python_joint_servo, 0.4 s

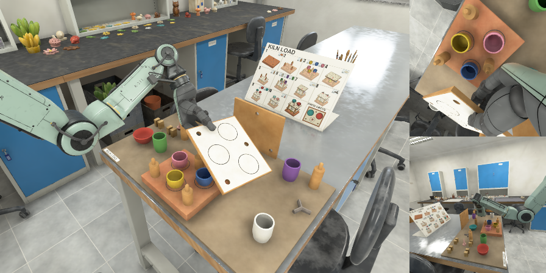R joints -7 27 89 -45 -109 -108, 623 -142 208, 11 -98 -18, -2 18 -98, 5, tips 19 43 149, 31 66 149, 7 67 149, -13 51 67. Torso joints 753. Base. Camera 215 -606 645, 51 61 -60, 77 -64 0
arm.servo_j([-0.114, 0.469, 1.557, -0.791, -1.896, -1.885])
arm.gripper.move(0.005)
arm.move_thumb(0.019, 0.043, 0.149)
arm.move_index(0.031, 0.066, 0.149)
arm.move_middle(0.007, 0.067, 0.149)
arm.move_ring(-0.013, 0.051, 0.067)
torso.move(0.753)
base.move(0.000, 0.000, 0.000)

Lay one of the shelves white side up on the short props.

arm.servo_j([-0.350, 0.220, 1.658, -1.052, -1.793, -1.790])
arm.gripper.move(0.000)
arm.move_thumb(0.023, 0.074, 0.135)
arm.move_index(0.027, 0.050, 0.142)
arm.move_middle(0.007, 0.054, 0.143)
arm.move_ring(-0.013, 0.052, 0.067)
